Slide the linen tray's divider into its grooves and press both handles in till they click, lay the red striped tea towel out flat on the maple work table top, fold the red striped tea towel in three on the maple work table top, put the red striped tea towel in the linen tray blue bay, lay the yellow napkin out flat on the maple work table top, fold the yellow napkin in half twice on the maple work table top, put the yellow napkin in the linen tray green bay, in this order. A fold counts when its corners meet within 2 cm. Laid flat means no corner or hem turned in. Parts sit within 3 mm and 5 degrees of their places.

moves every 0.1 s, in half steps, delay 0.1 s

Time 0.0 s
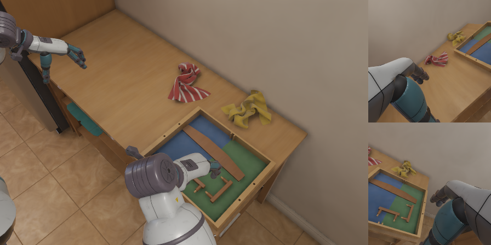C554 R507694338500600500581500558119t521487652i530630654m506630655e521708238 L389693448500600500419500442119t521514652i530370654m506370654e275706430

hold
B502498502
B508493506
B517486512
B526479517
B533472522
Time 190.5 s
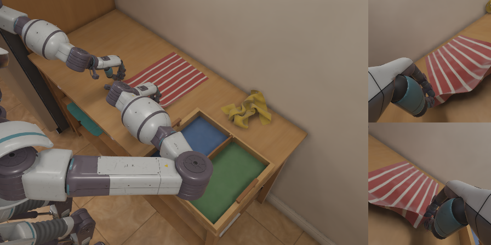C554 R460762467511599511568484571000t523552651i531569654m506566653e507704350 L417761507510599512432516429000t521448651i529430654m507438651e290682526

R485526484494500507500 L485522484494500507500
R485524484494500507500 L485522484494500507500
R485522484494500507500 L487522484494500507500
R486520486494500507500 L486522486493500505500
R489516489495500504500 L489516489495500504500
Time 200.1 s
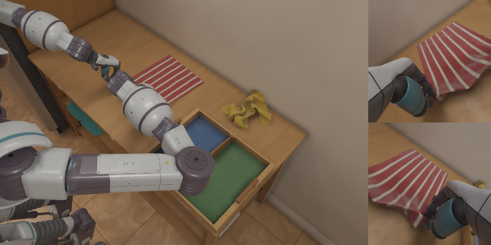C554 R454759460492599493569510572000t523552651i531569654m506566653e508700351 L411759501493599492431489428000t521447651i529431654m507438651e291675527

hold
hold
hold
hold
hold
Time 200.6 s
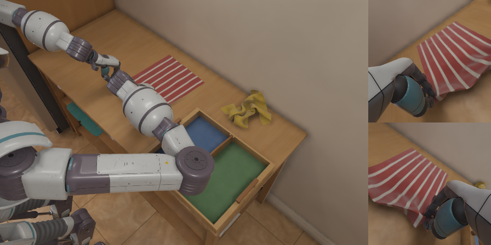C554 R454759460492599493569510572000t523552651i531569654m506566653e508700351 L411759501493599492431489428000t521447651i529431654m507438651e291675527

hold
hold
hold
hold
hold
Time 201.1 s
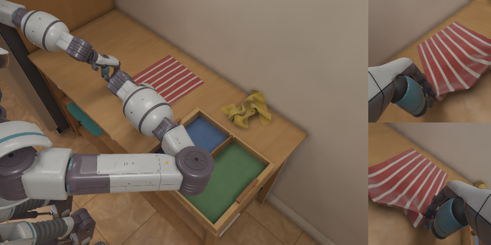C554 R454759460492599493569510572000t523552651i531569654m506566653e508700351 L411759501493599492431489428000t521447651i529431654m507438651e291675527

hold
hold
hold
hold
hold
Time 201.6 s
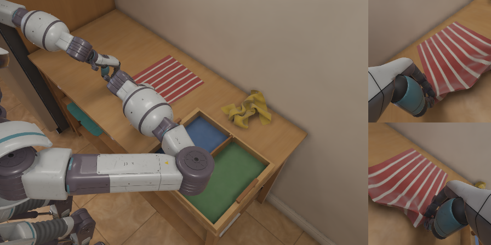C554 R454759460492599493569510572000t523552651i531569654m506566653e508700351 L411759501493599492431489428000t521447651i529431654m507438651e291675527

hold
hold
hold
hold
hold
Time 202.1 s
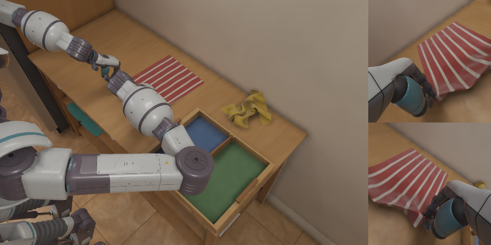C554 R454759460492599493569510572000t523552651i531569654m506566653e508700351 L411759501493599492431489428000t521447651i529431654m507438651e291675527

hold
hold
hold
hold
hold
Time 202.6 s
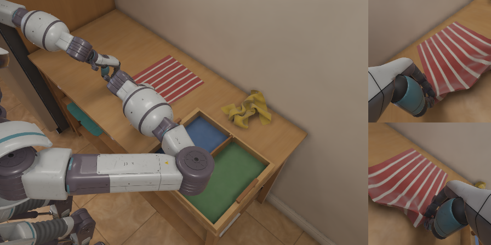C554 R454759460492599493569510572000t523552651i531569654m506566653e508700351 L411759501493599492431489428000t521447651i529431654m507438651e291675527

hold
hold
R503494501 L501494504
R506488504 L503488507502500499500
R509478507501500497500 L506480510e498484501
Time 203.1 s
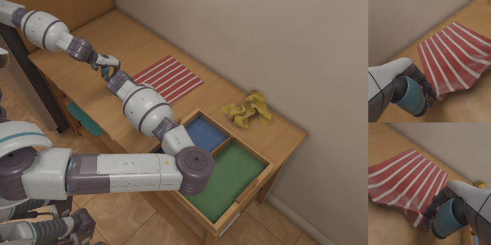C554 R454759460492599493569511572000t523552651i531569654m506566653e508700351 L411759501493599492431489428000t521447651i529431654m507438651e291675527

R510474509 L509476512
R512470508 L512472514502500499500
R514474507502500499500 L510472513
R515472511 L510472513501500497500
R515472511502500499500 L509470516501500497500
